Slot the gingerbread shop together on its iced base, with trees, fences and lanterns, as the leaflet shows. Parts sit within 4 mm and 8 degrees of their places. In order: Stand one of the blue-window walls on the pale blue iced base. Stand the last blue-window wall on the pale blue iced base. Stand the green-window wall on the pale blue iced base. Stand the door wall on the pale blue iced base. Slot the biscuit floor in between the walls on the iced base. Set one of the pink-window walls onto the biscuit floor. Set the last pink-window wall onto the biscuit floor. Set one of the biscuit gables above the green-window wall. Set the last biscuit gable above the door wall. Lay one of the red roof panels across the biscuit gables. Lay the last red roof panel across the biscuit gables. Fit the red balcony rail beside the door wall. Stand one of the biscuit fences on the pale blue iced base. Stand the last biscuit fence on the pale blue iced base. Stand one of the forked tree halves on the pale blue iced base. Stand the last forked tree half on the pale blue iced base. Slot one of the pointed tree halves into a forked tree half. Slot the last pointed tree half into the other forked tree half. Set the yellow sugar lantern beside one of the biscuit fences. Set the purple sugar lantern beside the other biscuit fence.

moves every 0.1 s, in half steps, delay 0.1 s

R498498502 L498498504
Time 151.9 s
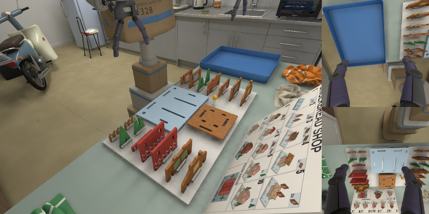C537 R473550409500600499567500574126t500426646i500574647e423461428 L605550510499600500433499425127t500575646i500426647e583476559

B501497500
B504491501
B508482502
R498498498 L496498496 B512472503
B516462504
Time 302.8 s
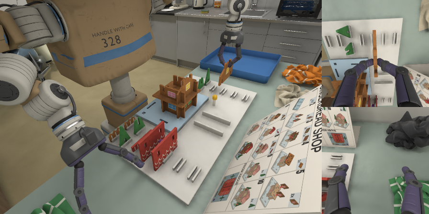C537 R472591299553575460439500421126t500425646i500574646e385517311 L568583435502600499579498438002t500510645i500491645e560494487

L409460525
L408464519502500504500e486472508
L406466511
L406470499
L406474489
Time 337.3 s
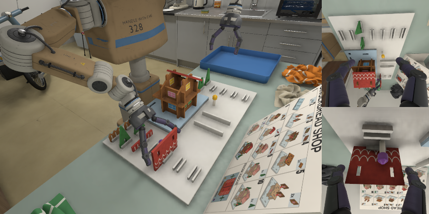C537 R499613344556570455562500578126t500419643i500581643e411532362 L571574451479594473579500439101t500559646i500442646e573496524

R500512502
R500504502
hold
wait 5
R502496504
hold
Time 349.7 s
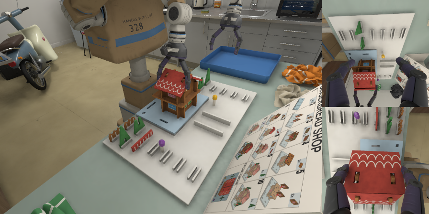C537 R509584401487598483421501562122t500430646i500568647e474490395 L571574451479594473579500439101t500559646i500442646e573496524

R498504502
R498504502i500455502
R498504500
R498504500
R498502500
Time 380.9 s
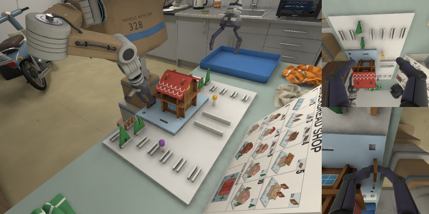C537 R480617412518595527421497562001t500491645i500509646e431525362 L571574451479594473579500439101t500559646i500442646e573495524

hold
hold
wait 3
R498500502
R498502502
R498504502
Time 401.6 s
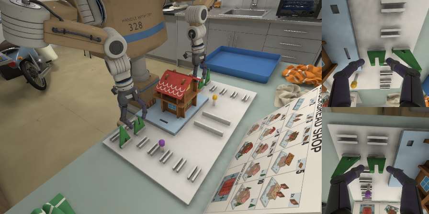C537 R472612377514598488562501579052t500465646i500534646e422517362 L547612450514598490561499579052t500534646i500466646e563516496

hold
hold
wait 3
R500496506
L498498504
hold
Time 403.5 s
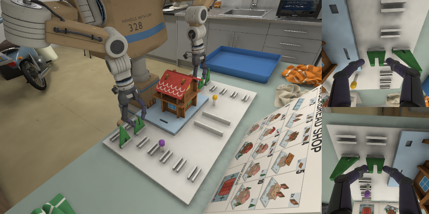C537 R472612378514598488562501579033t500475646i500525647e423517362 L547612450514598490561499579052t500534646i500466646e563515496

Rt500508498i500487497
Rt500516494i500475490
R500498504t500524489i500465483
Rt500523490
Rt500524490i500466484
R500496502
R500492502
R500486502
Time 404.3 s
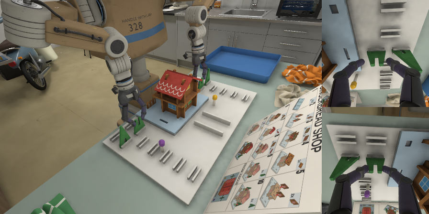C537 R472612378514598488562501579029t500477645i500523646e423516362 L547612450514598490561499579052t500534646i500466646e563515496

R498480504
R498474504
R500468504
R502466502500496500500
R504468504500490500500
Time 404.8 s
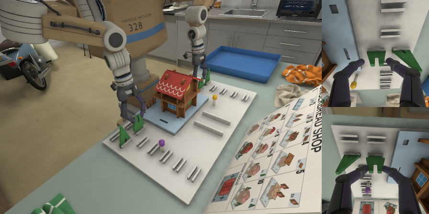C537 R472607378514598488562500579029t500477645i500523646e421513362 L547612450514598490561499579052t500534646i500466646e563515496

R506476504500482500500
R512486504500474500500
R514492504500470500500
R514496506500466500500
R514496506500464500500
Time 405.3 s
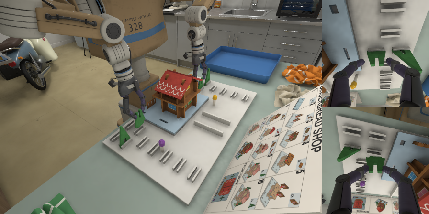C537 R475603378516598492544500590029t500477645i500523646e420512362 L547612450514598490561499579052t500534646i500466646e563515496

R514496506500466500500
R516496506500466500500
R516496504500466500500e510494502
R514496504500464500500
R514496504500464500500
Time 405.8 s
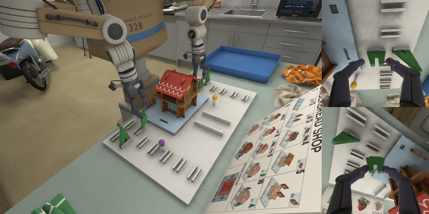C537 R479603378518598497514500599029t500477645i500523646e422512362 L547612450514598490561499579052t500534646i500466646e563516496

R514496506500464500500
R514496506500466500500
R516496506500466498500
R516496504500466498500
R514498504500464500500
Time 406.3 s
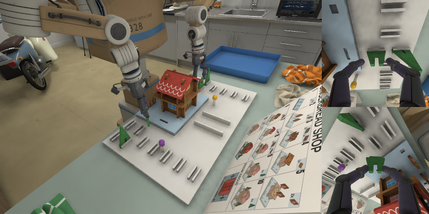C537 R483603379518598504483500598029t500477645i500523646e424512362 L547612450514598490561499579052t500534646i500466646e563516496

R514496506500464500500
R516496508498466500500
R518498509498466500500
R522498511500464500500e534492505
R526500517500464500500
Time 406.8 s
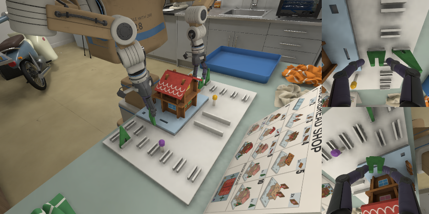C537 R487603380516598509453500588029t500477645i500523646e430511363 L547612450515598490561499579052t500534646i500466646e563515496

R529500521500466498500
R529500523500466498500
R529500523500468500500
R527502523500470500500
R520506517500476500500
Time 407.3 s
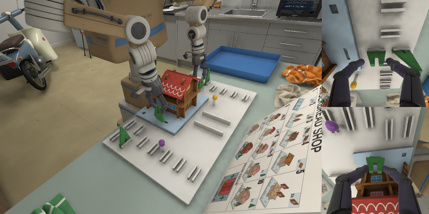C537 R495604385512598513428500570029t500477645i500523646e440510365 L547612450515598490561499579052t500534646i500466646e563515496

R512510512500484500500
R506510506
R502508504500498498500
R500504504
hold
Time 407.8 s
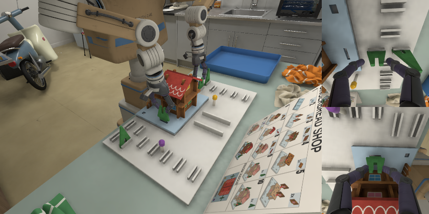C537 R498607386511598515422500562029t500477645i500523646e443512365 L547612450514598490561499579052t500534646i500466646e563515496

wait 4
R498498502
hold
R498500502
hold
hold
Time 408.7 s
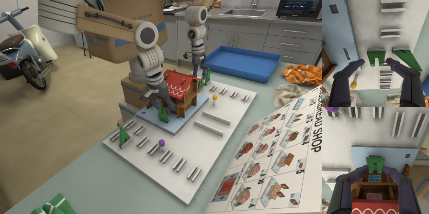C537 R497607386512598515422500562029t500477645i500523646e443512365 L547612450514598490561499579052t500534646i500466646e563515496

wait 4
R500498500
hold
hold
R498500504
hold
R498500502
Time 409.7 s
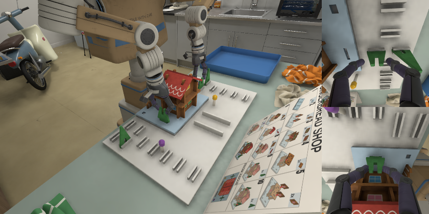C537 R497608386512598515422500562029t500477645i500523646e443512365 L547612450514598490561499579052t500534646i500466646e563515496

R500500502
R500502502
hold
hold
hold
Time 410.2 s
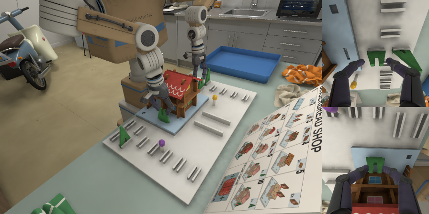C537 R497608386512598515422500562029t500477645i500523646e443513365 L547612450514598490561499579052t500534646i500466646e563515496

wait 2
R498498504
R498500504
R498502504
R500504504
R500504504
hold
R498500502
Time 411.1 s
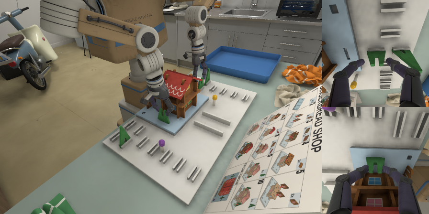C537 R497610386512598515422500562029t500477645i500523646e443514365 L547612450514598490561499579052t500534646i500466646e563515496

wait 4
Rt500512496i500481494
R498498502t500499500i500499500
Rt500498500i500502500
Rt500496500i500504500
Rt500492500i500509500
Rt500491500i500510500
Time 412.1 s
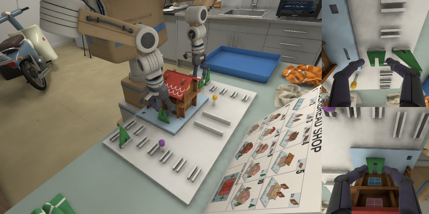C537 R497610386512598515422500562039t500472646i500527646e443514365 L547612450514598490561499579052t500534646i500466646e563515496

Rt500494500i500506500
hold
hold
hold
hold
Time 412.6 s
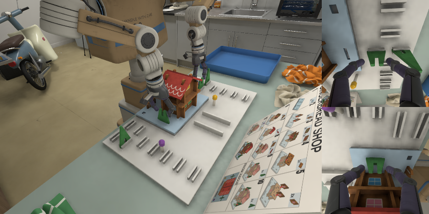C537 R497610386512598515422500562050t500466646i500533646e443514365 L547612450514598490561499579052t500534646i500466646e563515496

hold
hold
hold
R498492502
R496486500
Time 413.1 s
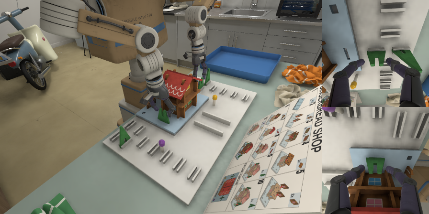C537 R497610386512598515422500562050t500466646i500533646e443514365 L547612450514598490561499579052t500534646i500466646e563515496

R496476498
R492468494i500499500
R486462490t500504500i500494499
R480462487i500496500
R463468479t500506499i500491498e466478497
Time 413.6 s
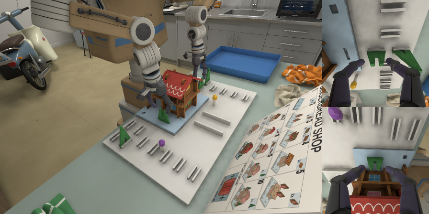C537 R494602383512598515422500562044t500469646i500530646e438510364 L547612450514598490561499579052t500534646i500466646e563515496

R447472469498500502500t500503501i500497501
R431476462t500504500i500495500
R423480456t500510498i500486497
R423484454t500501500i500499500
R423486454t500507498i500490497
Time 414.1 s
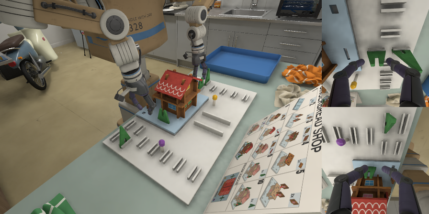C537 R477597373512598514422501562024t500478645i500519645e419508363 L547612450514598490561499579052t500534646i500466646e563515496

R425490452t500501501i500502502
R429498452t500503500i500495500
R439506458t500509498i500486496
R451512467t500500501i500499500
R472518483t500508498i500489497
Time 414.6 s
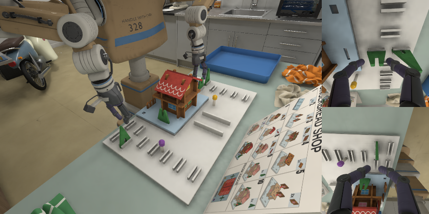C537 R460598361512598514422500562010t500484644i500510643e404512365 L547612450514598490561499579052t500534646i500466646e563515496

R488524494t500497502i500508503
R498526500
R502526504i500509503
R502526506
R502524506e508516496
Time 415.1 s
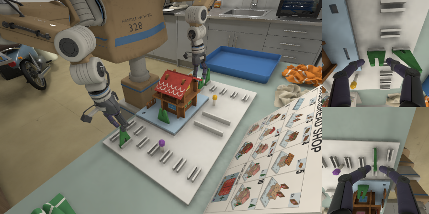C537 R459605360511598514422500562020t500481646i500518646e404515364 L547612450514598490561499579052t500534646i500466646e563515496

R500518504
R500510504
hold
hold
hold
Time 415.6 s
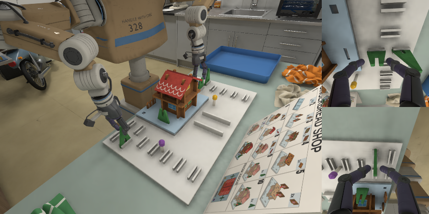C537 R459608361511598514422500562021t500481646i500518646e405517364 L547612450514598490561499579052t500534646i500466646e563515496

L502498504t500498500i500503500
L504500506t500492499i500512498
Lt500497500i500505500
L500498506t500488498i500516497
Lt500501501i500497501
hold
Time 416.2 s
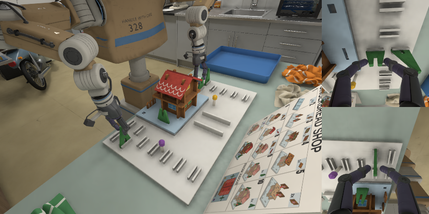C537 R459608361511598514422500562021t500481646i500518646e405517364 L548612451514598490561499579034t500526645i500476645e564516497

Lt500505501i500493501
Lt500492498i500512497
Lt500481494i500528491
Lt500495500i500504500
Lt500497500i500504500
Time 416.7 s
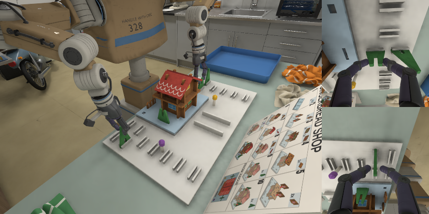C537 R459608361511598514422500562021t500481646i500518646e405517364 L548612451514598490561499579031t500525645i500478645e564516497

Lt500488497i500516495
Lt500479492i500530487
Lt500477491i500531486
Lt500476490i500532485
Lt500477491
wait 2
L500496502
L500492502
L500484502
L498478504
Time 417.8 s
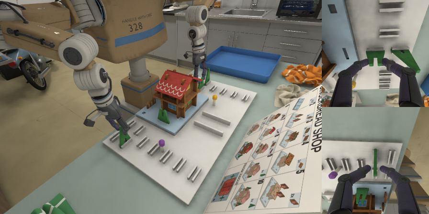C537 R459608361511598514422500562021t500481646i500518646e405517364 L548611450514598490561499579029t500523645i500478645e564515497

L500470504
L500466504500502500500
L498468502500506500500
L496472500500514500500
L496480498500522500500
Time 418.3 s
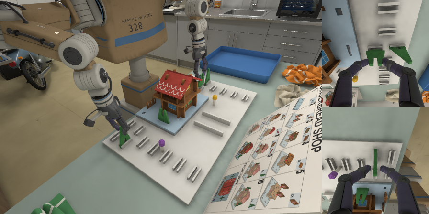C537 R459608361511598514422500562021t500481646i500518646e405517364 L548604450514598489564499577029t500523645i500478645e564510499

L496488496500530500500
L494496494500534500500
L494498494500536500500
L494498494498536500500
L494496494498534500500e500492502
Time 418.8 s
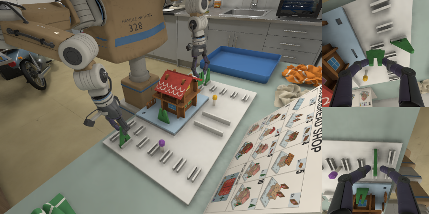C537 R459608361511598514422500562021t500481646i500518646e405517364 L546603449511598486583499556029t500523645i500478645e565509500

Re502506498 L494498494500534500500
L494496494500536500500
L494498494500534502500
L494496494498536502500
L494498494498534500500
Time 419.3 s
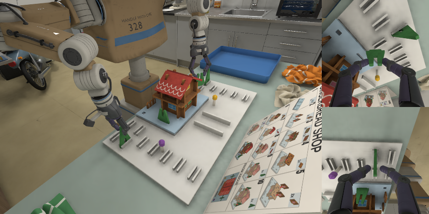C537 R459608361511598514422500562021t500481646i500518646e404517364 L544603446505598483596500528029t500523645i500478645e565507500

L494496496498534500500
L492496494500536500500
L494496494500536500500
L494498494500536500500
L494498494500536500500
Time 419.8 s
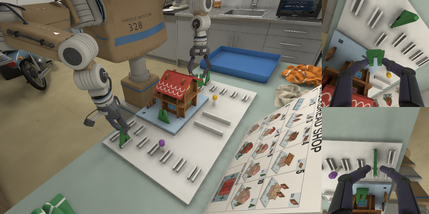C537 R459608361511598514422500562021t500481646i500518646e404517364 L543603444500598482600500497029t500523645i500478645e564507500

L492498494498534500500
L492498492498534500500
L490498488500536500500
L484498482500536500500
L479500477498534500500e473498473
